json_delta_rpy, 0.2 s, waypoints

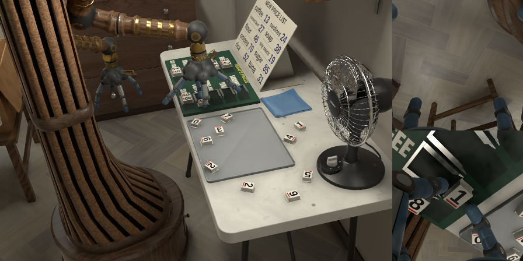R 403 -125 782, 0 0 -100, -24 -97 0, 44, tips 0 -32 178, 146 0 158, 0 32 179, -146 0 158. L 198 419 567, 0 0 -100, 0 -100 0, 195, tips 0 110 179, 110 0 179, 0 -110 179, -110 0 179. Base. Camera -242 -1572 1774, 31 75 -58, 90 -44 -8

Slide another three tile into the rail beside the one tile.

{"right": {"position": {"x": -0.4, "y": -1.7, "z": 11.6}, "grip": 0.23, "thumb": {"thumb_x": 0.0, "thumb_y": -0.1, "thumb_z": 0.0}, "index": {"index_x": -0.9, "index_y": 0.0, "index_z": 0.6}, "middle": {"middle_x": 0.0, "middle_y": 0.2, "middle_z": 0.0}, "ring": {"ring_x": 1.1, "ring_y": 0.0, "ring_z": 0.6}}, "left": {"position": {"x": 0.0, "y": -0.2, "z": 0.1}, "rotation": {"roll": 0.1, "pitch": 0.0, "yaw": 0.0}}, "base": {"forward": 0.0, "left": 0.1, "turn_left": 0.0}}
